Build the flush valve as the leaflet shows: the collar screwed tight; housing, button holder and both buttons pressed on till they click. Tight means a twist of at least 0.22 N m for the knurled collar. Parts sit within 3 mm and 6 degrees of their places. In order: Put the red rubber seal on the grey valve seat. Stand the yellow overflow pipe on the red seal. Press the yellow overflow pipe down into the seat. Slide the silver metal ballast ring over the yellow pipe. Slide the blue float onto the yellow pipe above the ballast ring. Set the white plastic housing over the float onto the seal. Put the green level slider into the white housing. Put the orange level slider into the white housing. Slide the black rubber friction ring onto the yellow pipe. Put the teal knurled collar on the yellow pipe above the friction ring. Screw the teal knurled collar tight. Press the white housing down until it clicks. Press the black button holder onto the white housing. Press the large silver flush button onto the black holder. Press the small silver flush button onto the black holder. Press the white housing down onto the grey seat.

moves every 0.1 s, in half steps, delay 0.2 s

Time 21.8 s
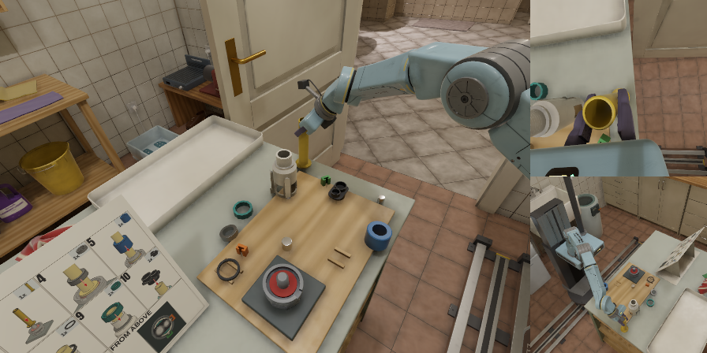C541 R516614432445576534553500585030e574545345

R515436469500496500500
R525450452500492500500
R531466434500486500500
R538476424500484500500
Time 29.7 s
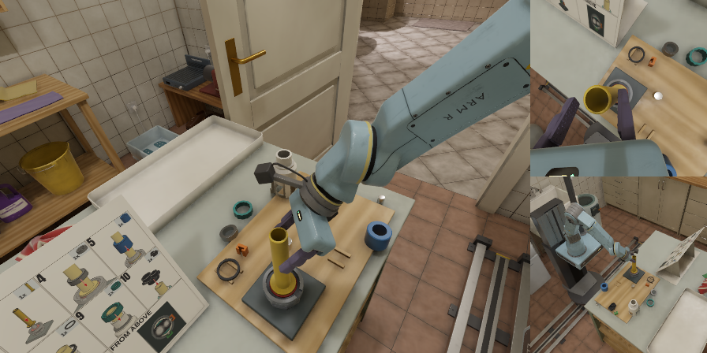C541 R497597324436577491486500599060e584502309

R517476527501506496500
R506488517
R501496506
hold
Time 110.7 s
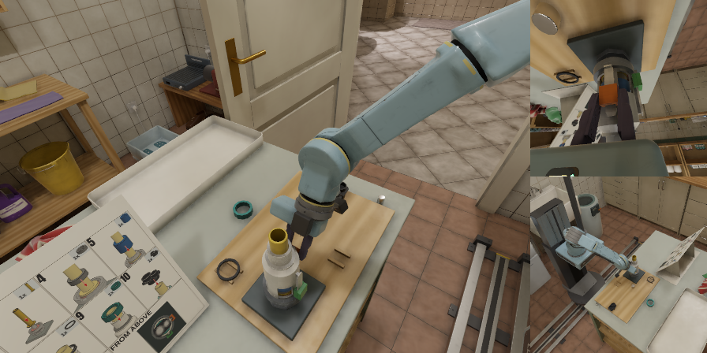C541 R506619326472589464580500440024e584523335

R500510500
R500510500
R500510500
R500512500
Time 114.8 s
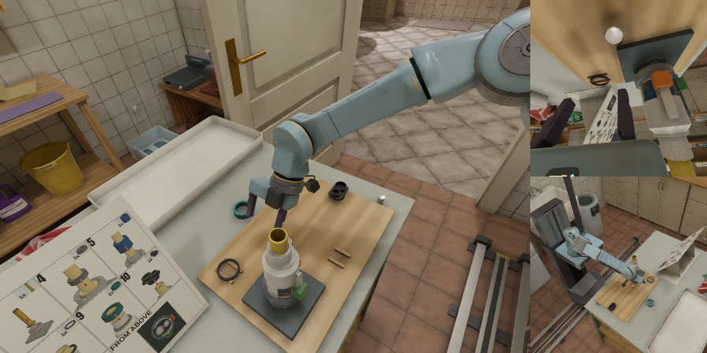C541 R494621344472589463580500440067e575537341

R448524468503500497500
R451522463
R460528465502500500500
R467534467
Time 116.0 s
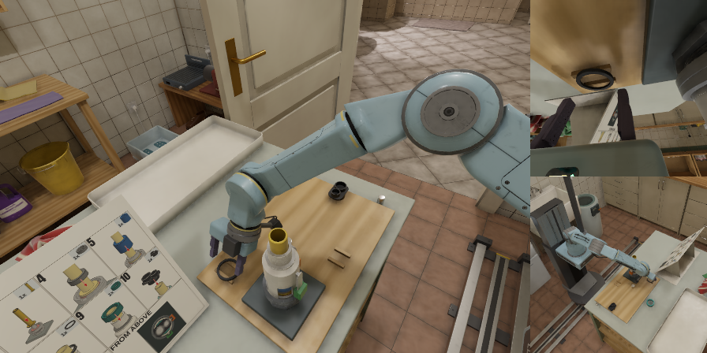C541 R472636328474590466580500440067e554549333

hold
R500506500
R498512500
R498520500
R498524500
R499524502501500498500
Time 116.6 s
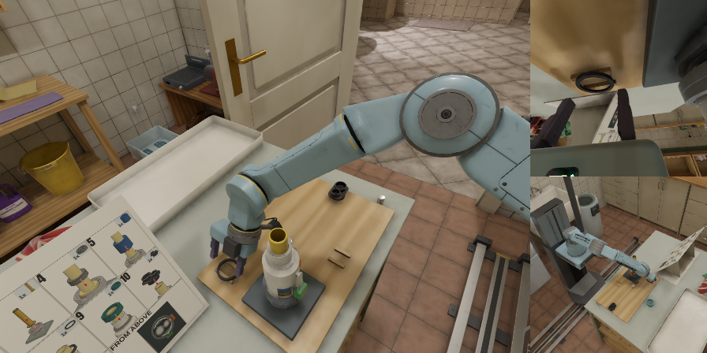C541 R472638328474590466580500440067e554550333

R498520500
R496512501
R495506503
hold
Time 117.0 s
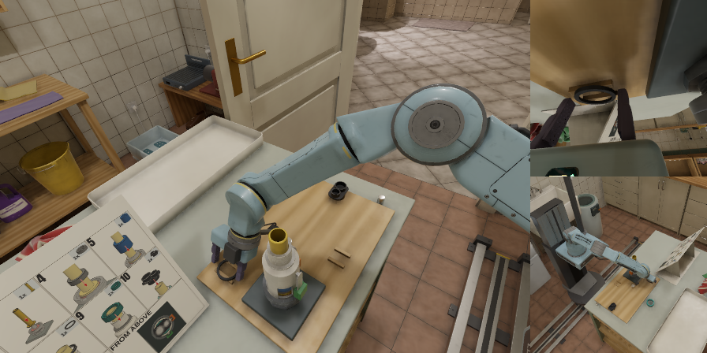C541 R471643328476591466580499440067e552553333

R498502500
hold
hold
R500500500500500500479
hold
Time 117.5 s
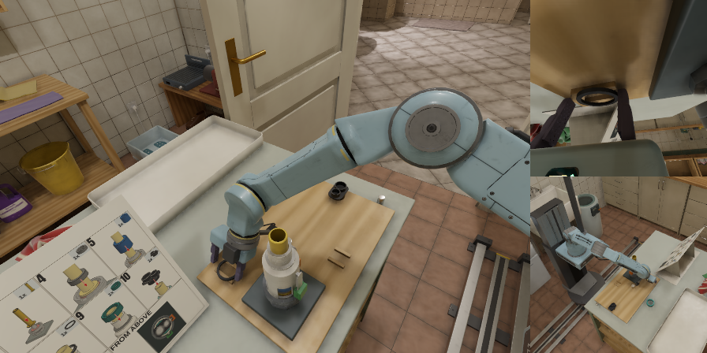C541 R471643329475591466580500440067e551554333

hold
hold
hold
hold
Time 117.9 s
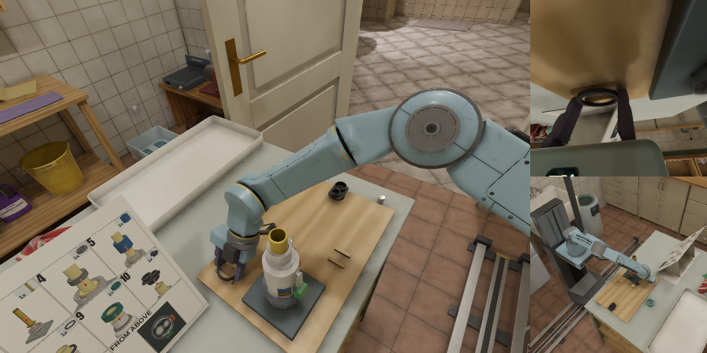C541 R471644329475591466580499440053e551554333

R498500500500500500490
hold
hold
hold
hold
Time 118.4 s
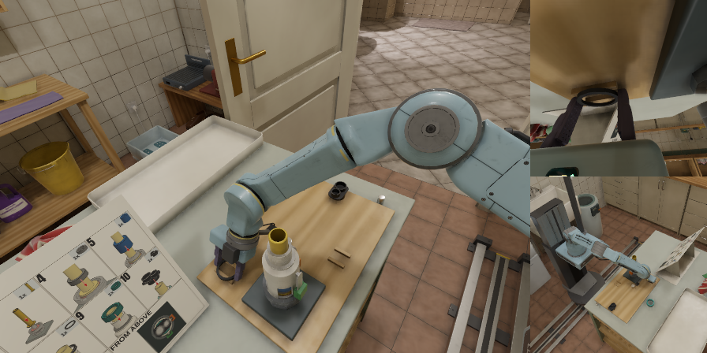C541 R470644329475591466580499440053e551554333

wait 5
R500484500
R500468500
R502448501
R505434505
R509422504
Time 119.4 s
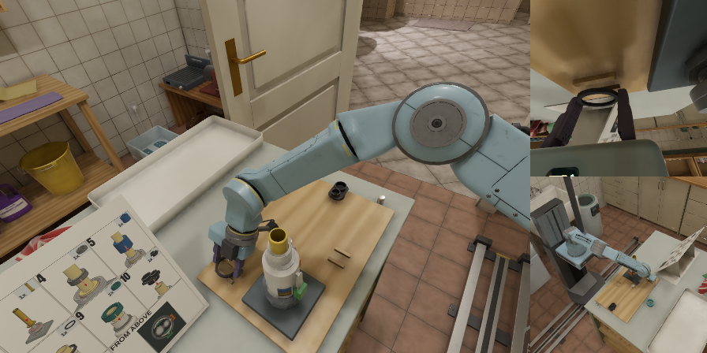C541 R470639329475591466580499440053e552552333

R511420501
R516418500
R522418498
R526414497
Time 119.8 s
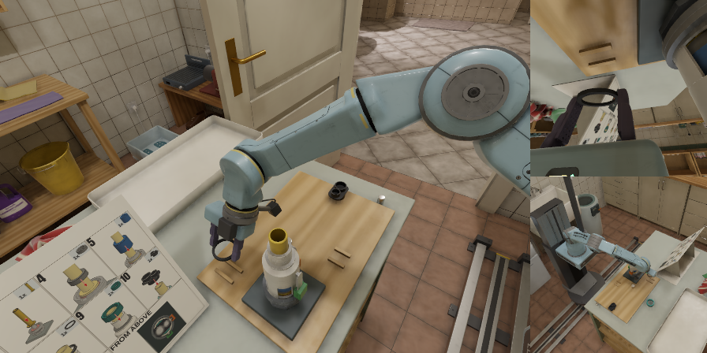C541 R472622329475591466580500440053e556541331

R528416495498500500500
R528418497
R528418497500500500500
R527418493e537456484
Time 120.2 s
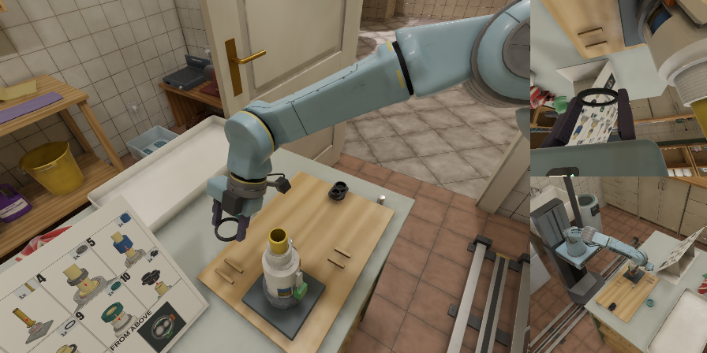C541 R477606329475591466580500440053e564529328

R526426487
R532444481
R542462471
R549486465
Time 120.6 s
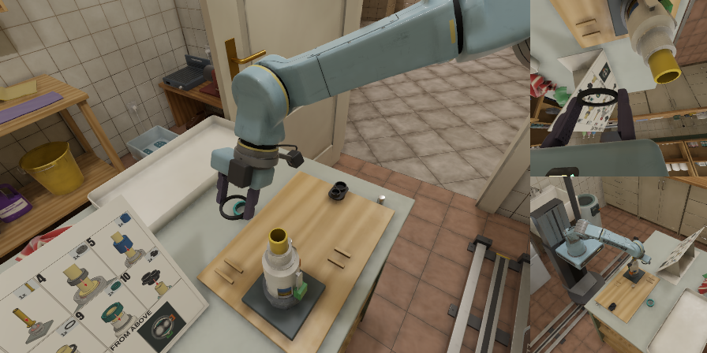C541 R484587327475591466580500440053e572519324

R550502461
R546508463
R544506470
R535506477
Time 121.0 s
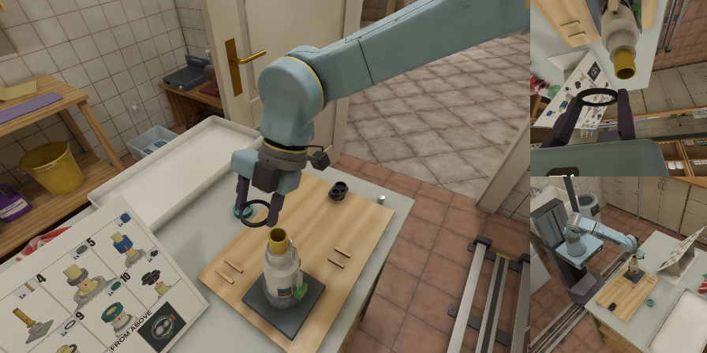C541 R495584319475591466580500440053e581510320

R522506482
R510508491
R503510495
R501516498
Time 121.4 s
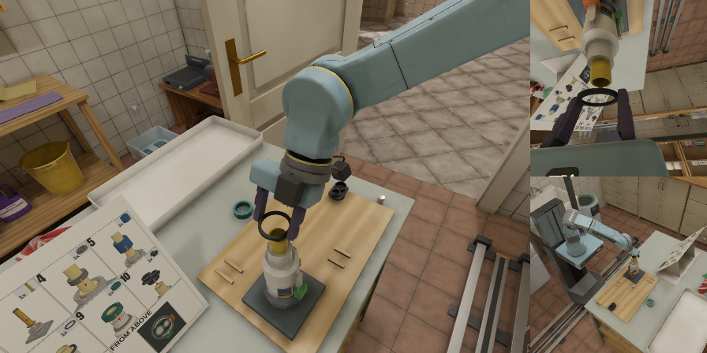C541 R501585315475591466580500440053e587506317

R500522498
R500524500
R500528500
R500528500
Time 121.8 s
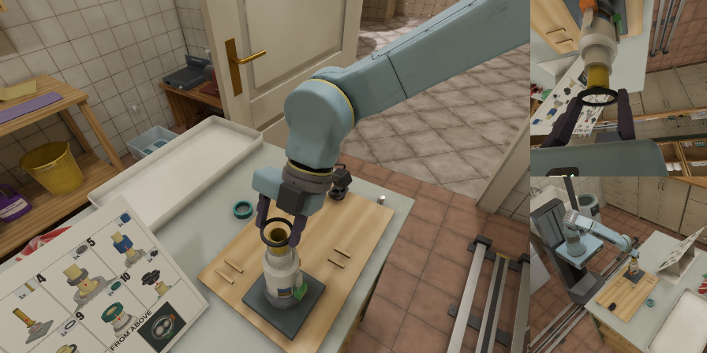C541 R502589314475591466580500440053e586506317

R502526500
R502522500
R500518500
R500514500
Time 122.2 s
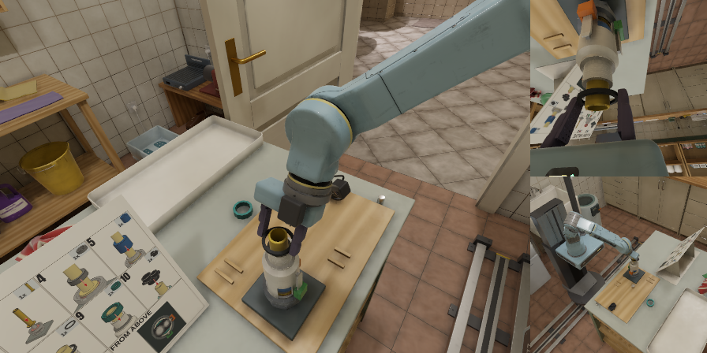C541 R502595314475591466580500440053e585508320

R500510500
hold
hold
hold
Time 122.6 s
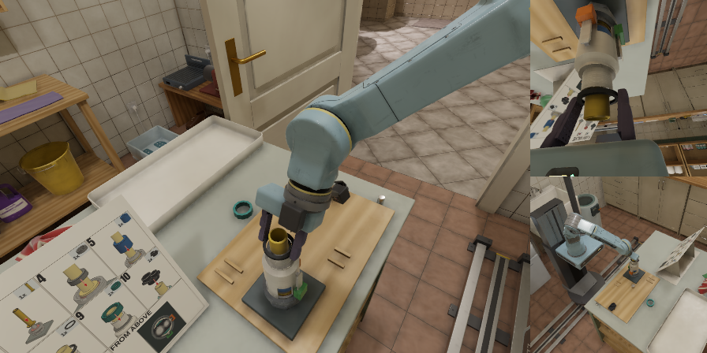C541 R502598314475591466580500440053e584510321

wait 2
R500500502
R501500504
R501502504500500498500
hold
R500502500
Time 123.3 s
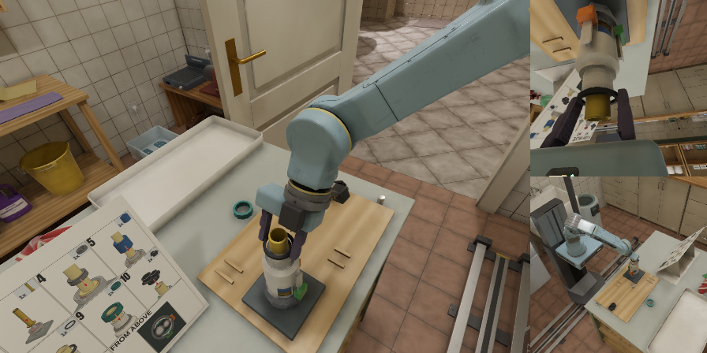C541 R502598314475591466580500440053e584510321

R500502500
R500504500
R500504500
R502504500
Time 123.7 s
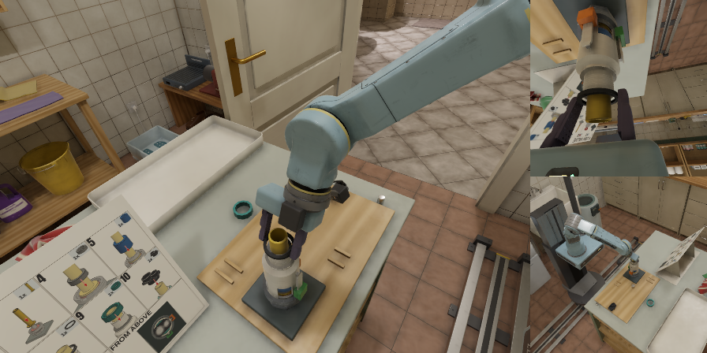C541 R502598315476591466580499440053e584510321

R500504500
R500504500
R500504500
R500504500
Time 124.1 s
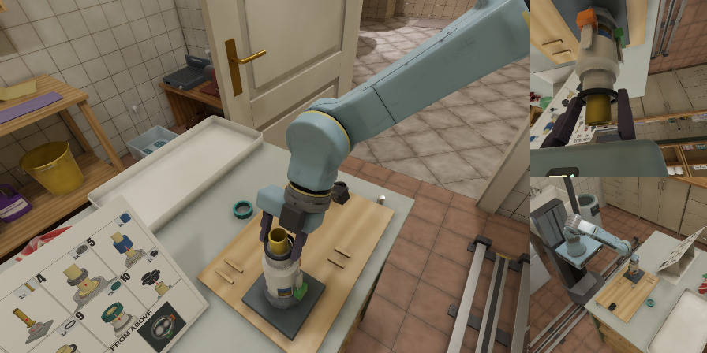C541 R502599314476591466580499440053e583510321

hold
hold
hold
R500502500
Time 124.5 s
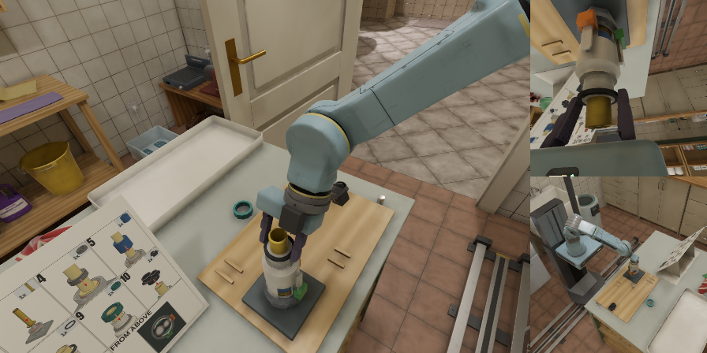C541 R502600315476591466580499440053e583511322

R500506500
R498510500
R498510500
R498510500
R500510500
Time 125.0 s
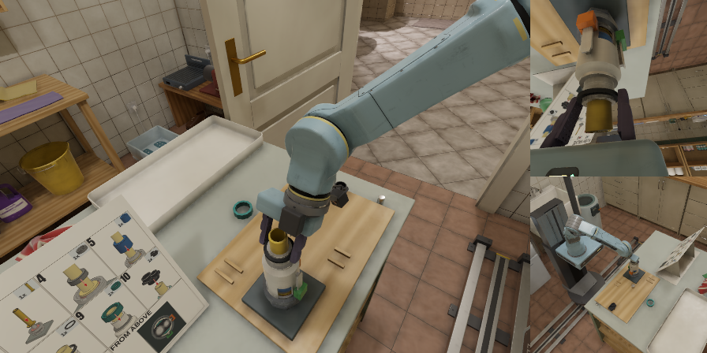C541 R502602315476591466580499440053e583511322

R500510500
R500510500
R500508500
hold
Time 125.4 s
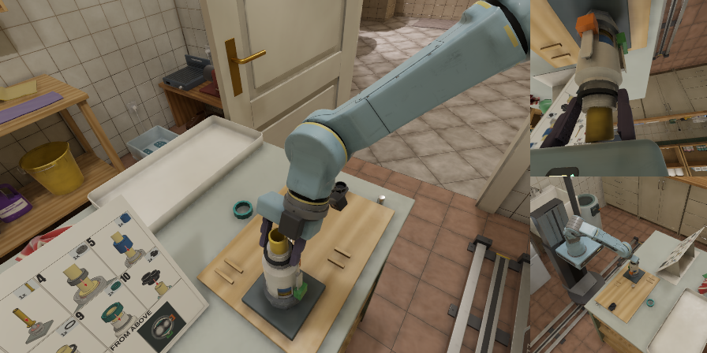C541 R502604315476591466580499440053e582512323

hold
hold
R500500500500500500515
hold
hold
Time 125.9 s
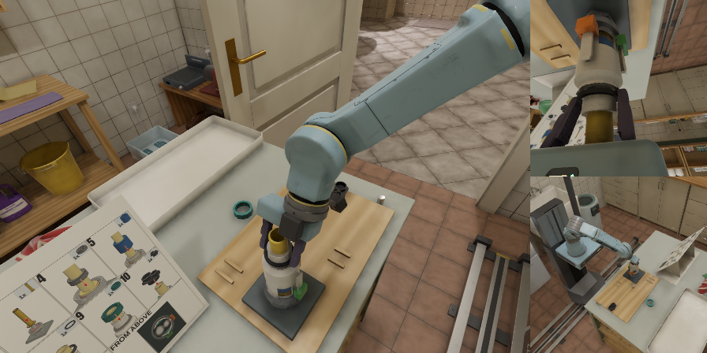C541 R502605315476591466580499440053e581513323

hold
R502500500
hold
R504500499
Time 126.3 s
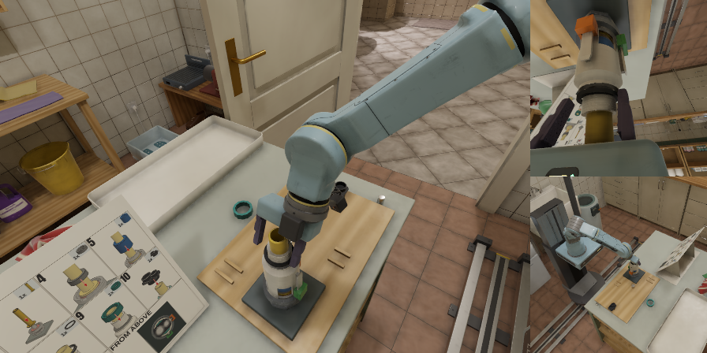C541 R502605315476591466580499440068e581513323

R506498499
hold
R502498500
hold
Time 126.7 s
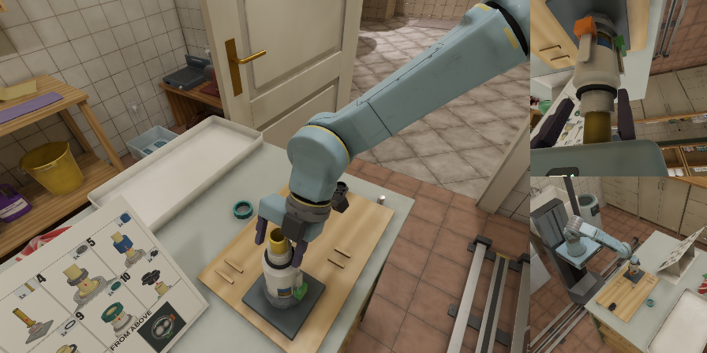C541 R503604314476591466580499440068e582512323

hold
R500486500500500500504
R500470500
R500454500
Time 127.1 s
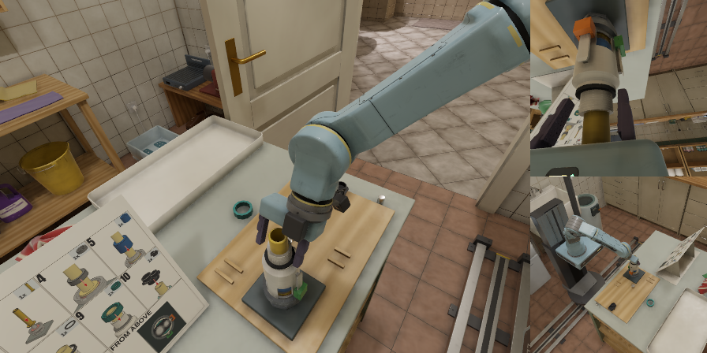C541 R503604314476591466580499440068e582512323

R498444500
R500436502
R501430506
R499442519503500497500
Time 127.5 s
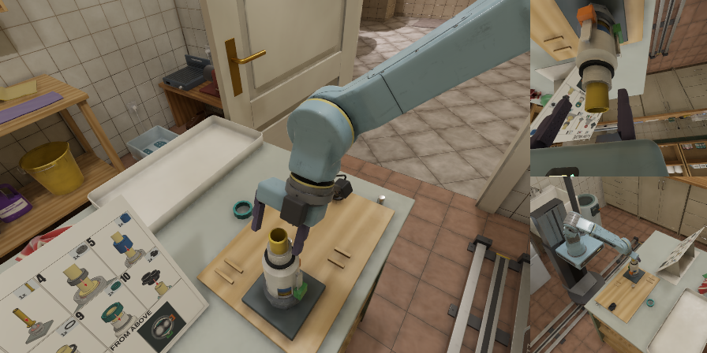C541 R503593314476591466580499440072e585508320

R489462536507498496500
R481488554511496493500
R477506570514496490500
R476512574515498488500
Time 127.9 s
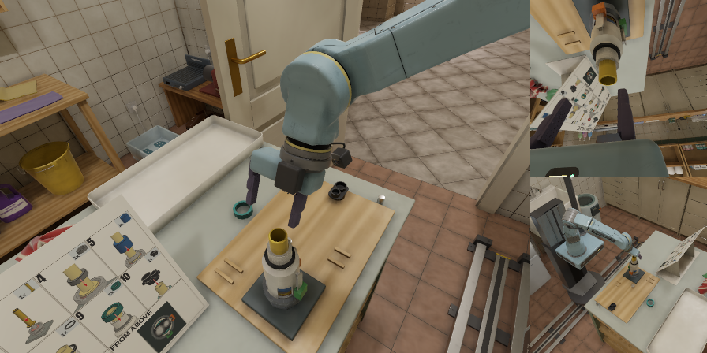C541 R502583319477592469580500440072e587505316

R476512574516496490500
R475512572516496490500
R474516575516496490500
R471526571514498490500
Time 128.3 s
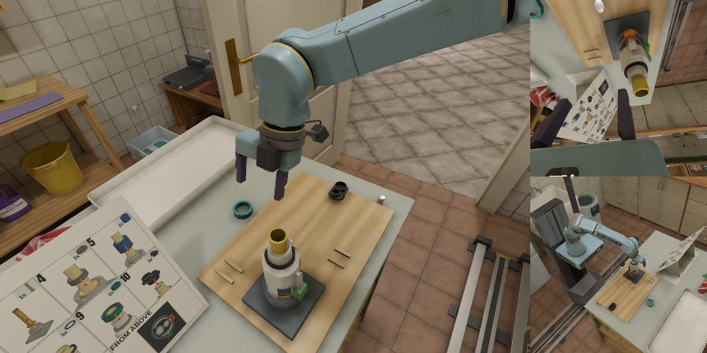C541 R496584336486597480582500443072e578512320

R473536565513498493500
R474548558509498496500
R475556550507498496500
R476562545505500497500
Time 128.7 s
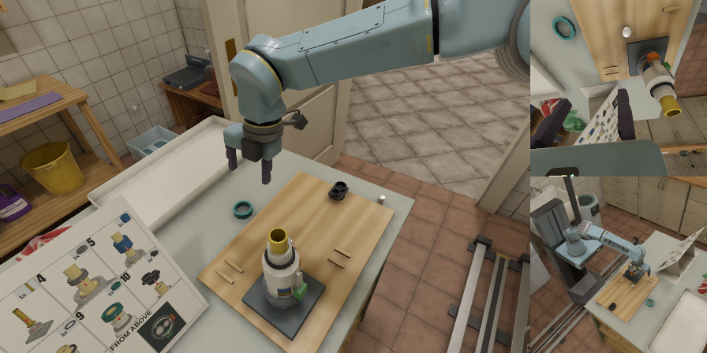C541 R491590350492599488583500444072e568522324

R476562537505500497500
R479560538505498497500
R477560539506498499500
R477562541506500499500
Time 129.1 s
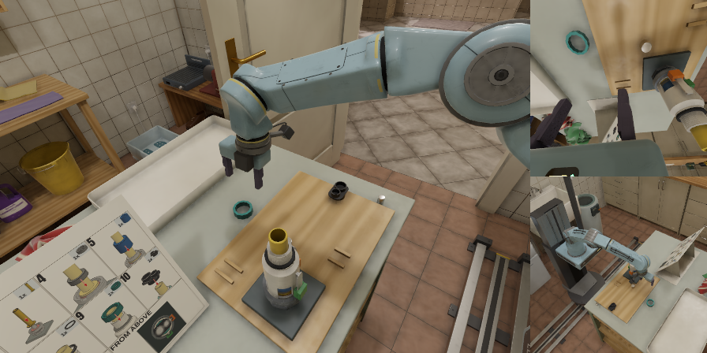C541 R485604361496600493583500445072e559534328

R479564540505500497500
R479566540505500497500
R481566540505500497500
R484566533506498499500
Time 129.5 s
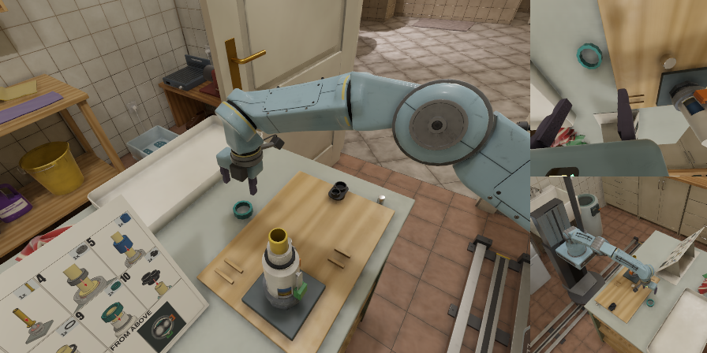C541 R480618370498600497584500445072e551549330

R488562526504498499500
R493552514502500500500
R498546507
R500536502
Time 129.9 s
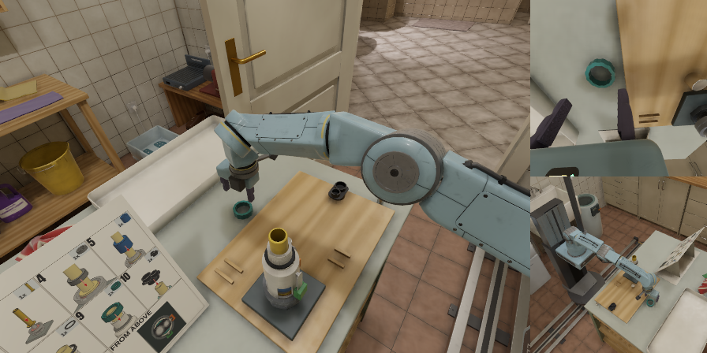C541 R477632376500600499584500446072e544567331

R500526500
R500514500
hold
hold
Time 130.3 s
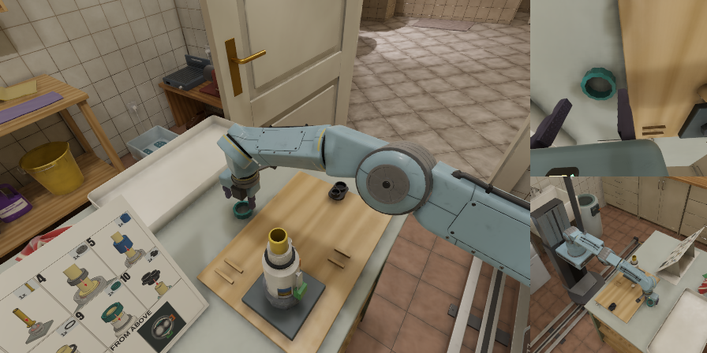C541 R477639376500600500584500446072e543573331

R500500500
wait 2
R498506500
R498514500502500500500
R498524499
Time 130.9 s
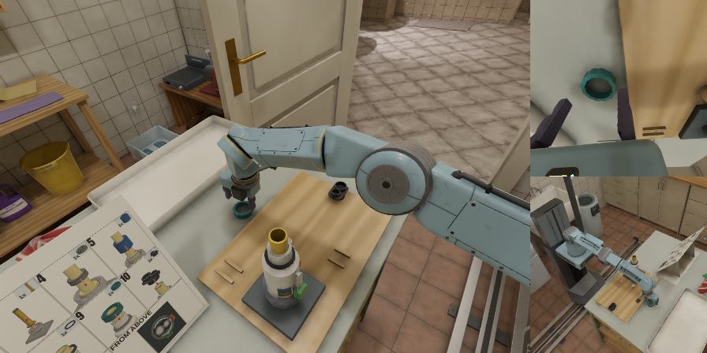C541 R477639377500600500584500446072e543573331

R498528499
R498526499500500498500
R498522499
R498518499
